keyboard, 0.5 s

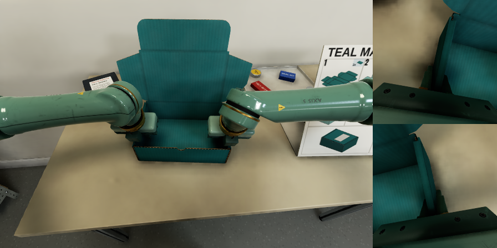R 113 438 312, 1 94 34, 100 0 -3, 9. L -132 438 325, 2 94 33, 100 -1 -3, 14. Base. Head 0 50. Camera 455, 0 77 64, 100 0 0

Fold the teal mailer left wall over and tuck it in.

R> x2 L> d1 r14
